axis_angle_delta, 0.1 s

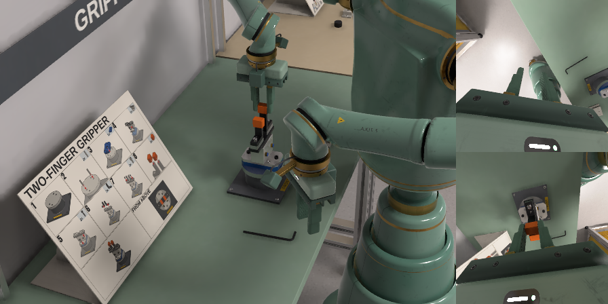R 348 -150 1067, 0 -1 -100, -74 68 0, 24. L 440 290 1094, 1 0 -100, 1 -100 0, 34. Base. Camera 855 1140 1923, -25 -78 -58, -94 34 -6

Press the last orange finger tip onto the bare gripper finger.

right position: 0.0 0.0 -0.3; gripper: 1.4
left position: 0.0 0.0 0.0
base: 0.0 0.0 0.0
